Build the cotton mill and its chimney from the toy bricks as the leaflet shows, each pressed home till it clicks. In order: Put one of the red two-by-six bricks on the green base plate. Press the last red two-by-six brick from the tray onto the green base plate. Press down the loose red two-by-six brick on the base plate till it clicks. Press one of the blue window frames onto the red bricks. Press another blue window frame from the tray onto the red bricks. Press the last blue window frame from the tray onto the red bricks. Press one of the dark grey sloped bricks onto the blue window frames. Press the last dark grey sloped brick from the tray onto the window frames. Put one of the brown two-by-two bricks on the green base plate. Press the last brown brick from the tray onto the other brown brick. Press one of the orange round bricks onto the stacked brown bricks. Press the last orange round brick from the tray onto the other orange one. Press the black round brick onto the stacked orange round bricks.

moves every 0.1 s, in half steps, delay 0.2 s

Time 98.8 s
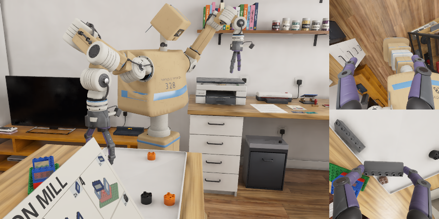C514 R441584442501600499569499428089t500446646i500551647e420493493 L593534609499600499451499413126t500575646i500426647e572467662

R393488512500534500500e480492527
R394492510499530502500
R405498510499524502500
R429508510499514502500
R456514508499506502500
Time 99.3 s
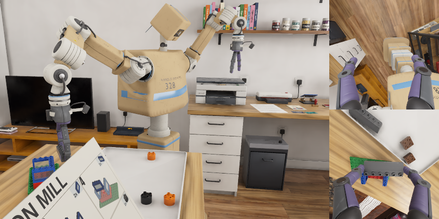C514 R412582445501600500545499411089t500446646i500551647e414492499 L593534609499600499451499413126t500575646i500426647e572467662

R481516503
R495512502
hold
R500500504
hold
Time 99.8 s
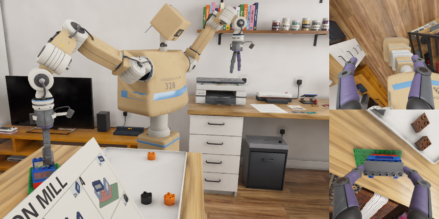C514 R404586446501600500541499409089t500446646i500551647e413494499 L593534609499600499451499413126t500575646i500426647e572467662

hold
R499496502
hold
R499498502
R499502502
R500508500501500498500
R499506502
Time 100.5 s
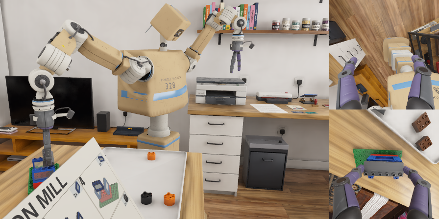C514 R404587446501600500541499409089t500446646i500551647e412495499 L593534609499600499451499413126t500575646i500426647e572467662

R498502504
R500498504
R503498503
R503498499
R498500495
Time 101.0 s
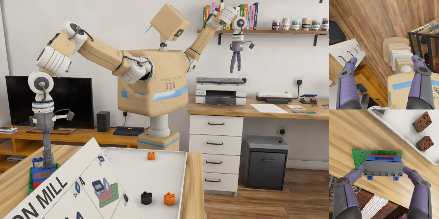C514 R404588446501600500541499409089t500446646i500551647e412496499 L593534609499600499451499413126t500575646i500426647e572467662

R493500497
R490500502
R494500510
R499500513
R505500509
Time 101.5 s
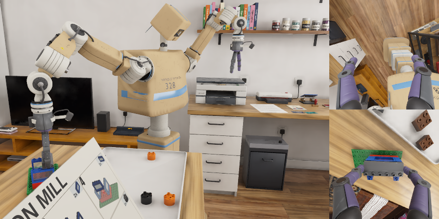C514 R404588446501600500541499409089t500446646i500551647e412496498 L593534609499600499451499413126t500575646i500426647e572467662

R509502504
R504508500
R501514498
R498518499
R497522501
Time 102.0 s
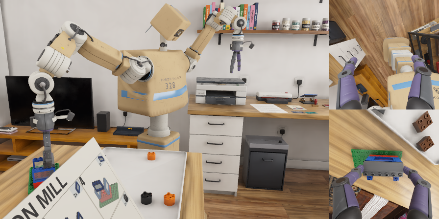C514 R404588446501600500541499409089t500445646i500550646e412496498 L593534610499600499451499413126t500575646i500426647e572467662

R499520502i500458493
hold
R497506501
R497498501
R499498502
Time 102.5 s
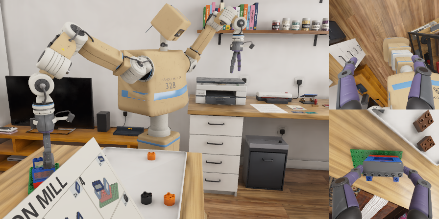C514 R404589446501600500541499409089t500445645i500550646e412497498 L593534610499600499451499413126t500575646i500426647e572467661

R499498502
hold
hold
R501504503498500506500
R501508503496500509500
R501512503
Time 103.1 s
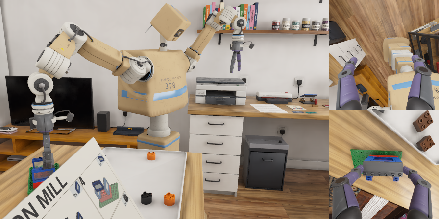C514 R404589445500600499541499409089t500445645i500550646e412496499 L593534609499600499451499413126t500575646i500426647e572467662

R499516502
R499520502
R499524502
hold
R497520501
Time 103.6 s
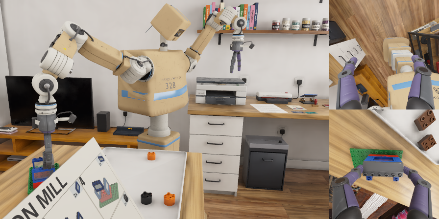C514 R404589446497600498541499409089t500445645i500550646e412496499 L593534610499600499451499413126t500575646i500426647e572467661

R499508502
R499500502
R499498502
hold
hold
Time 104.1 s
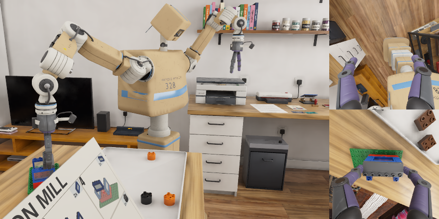C514 R404589445497600498541499409089t500445645i500550646e412496499 L593534609499600499451499413126t500575646i500426647e572467661

hold
Rt500515501i500478499
R498498504t500499500i500499500
R498496504t500498500i500502500
R500492504t500496500i500504500
R504480506t500492500i500510501
R510468513t500490500i500514500
R529468529500506500500t500495500i500510500
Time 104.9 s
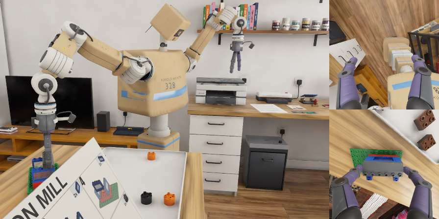C514 R404588445497600498541499409096t500441645i500553646e412495500 L593534609499600499451499413126t500575646i500426647e572467662

R552476547498514499500t500500501i500504500
R567488558499524497500
R572498562502532496500i500499500
R572506562502536494500t500501500
R571510564502536494500
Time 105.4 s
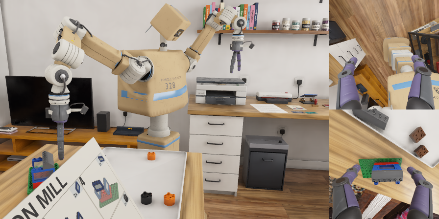C514 R416583455497600497530498405112t500435646i500564647e408491508 L593534610499600499451499413126t500575646i500426647e572467662

R567512562502536496500
R561516556502532496500
R548524541502520496500
R530528527502510496500
R514524514
